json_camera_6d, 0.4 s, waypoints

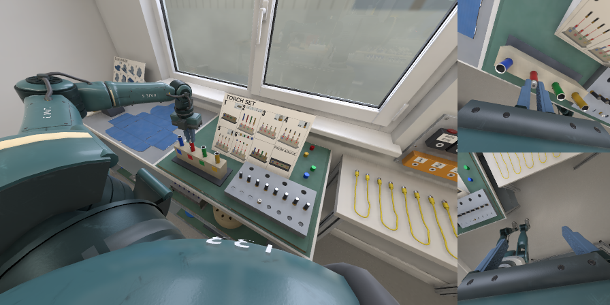R 481 71 54, 0 72 70, 79 43 -44, 110. L -166 -59 665, 0 72 69, 96 20 -21, 13. Base. Head 38 44. Camera 588, 0 -72 -70
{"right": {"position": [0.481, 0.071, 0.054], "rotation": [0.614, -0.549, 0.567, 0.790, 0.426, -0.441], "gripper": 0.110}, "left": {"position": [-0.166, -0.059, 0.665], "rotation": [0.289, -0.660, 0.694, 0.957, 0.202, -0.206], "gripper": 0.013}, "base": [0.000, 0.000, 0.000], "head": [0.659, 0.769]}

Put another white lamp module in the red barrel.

{"right": {"position": [0.481, 0.071, 0.054], "rotation": [0.614, -0.550, 0.567, 0.790, 0.426, -0.441], "gripper": 0.110}, "left": {"position": [-0.166, -0.059, 0.665], "rotation": [0.289, -0.661, 0.693, 0.957, 0.201, -0.207], "gripper": 0.028}, "base": [0.000, 0.000, 0.000], "head": [0.657, 0.768]}
